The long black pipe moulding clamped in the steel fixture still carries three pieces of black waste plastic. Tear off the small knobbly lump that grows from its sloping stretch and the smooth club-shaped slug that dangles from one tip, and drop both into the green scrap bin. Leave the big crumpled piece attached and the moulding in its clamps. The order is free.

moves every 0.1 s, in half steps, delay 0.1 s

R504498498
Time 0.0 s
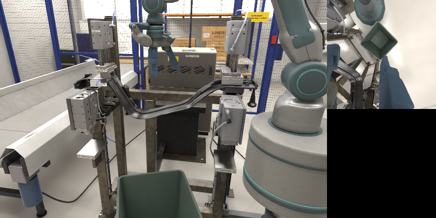C520 R488542458500600500418500443090e574443436

R501498502
R492504517504500503500
R479512539508500507500
R463524566513500514500
R448532596518500518500
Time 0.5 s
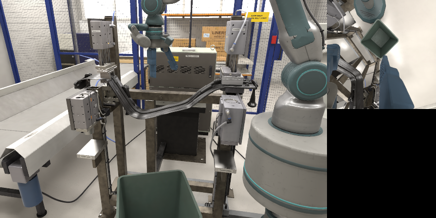C520 R483545466496600505418499443090e571445439

R438538620522500523500
R431542644526498527500
R429544662532496529500
R428544676535492532500
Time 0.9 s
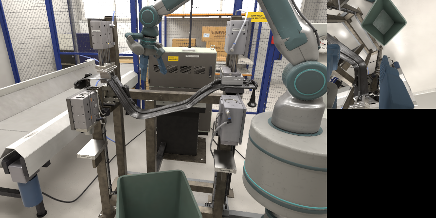C520 R471553490481596519419496441090e562451448

R433544680536488534500
R442542680536486534500
R451542676536484534500
R464542666535480532500
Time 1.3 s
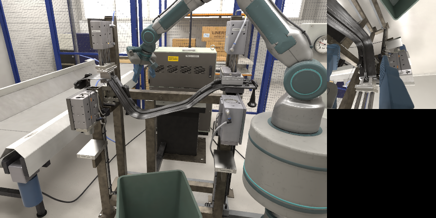C520 R456565533456581540427494432090e554463464

R475540649534478530500
R487538630532476529500
R495538611526474527500
R505534595523476525500
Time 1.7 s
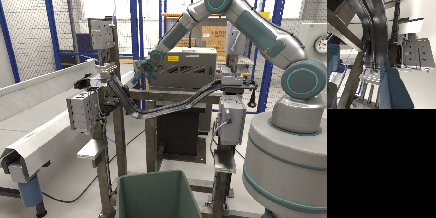C520 R452575560435561546441498419090e552477481

R512534572517478523500
R516528552515480522500
R517524536512482516500
R517520523508486512500
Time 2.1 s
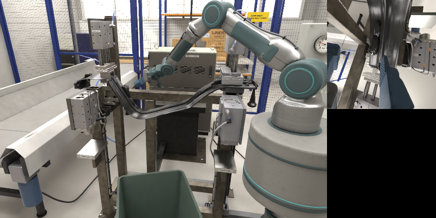C520 R455581572422548541453499412090e554488493

R513514514506492508500
R508506507503496505500
hold
hold
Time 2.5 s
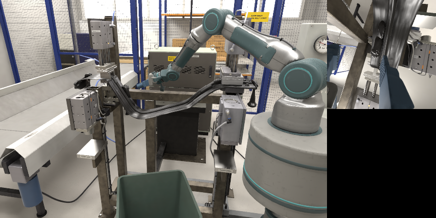C520 R457584575418543538458500409090e555492496

R503498496
hold
R499498498
R495498503500498500500
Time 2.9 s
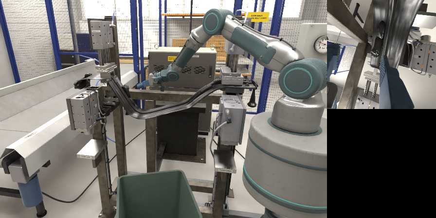C520 R457584575418543538458500409090e555492496

R489500505498496501494
R482502509497496499500
R475504512496494500491
R472504511496494500500
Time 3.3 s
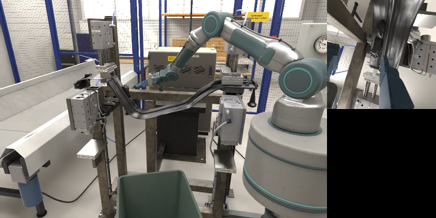C520 R452585577417544534461498408081e554496498

R475504512496494500496
R474502510496494500500
R473504513496494500496
R473504513496494500500
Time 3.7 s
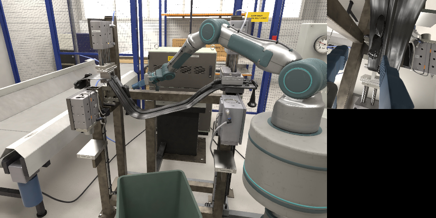C520 R446587580416545529465495406073e552504500

R473504513496494500496
R473502513496494500500
R474502510497494499500
R481502507498494501500
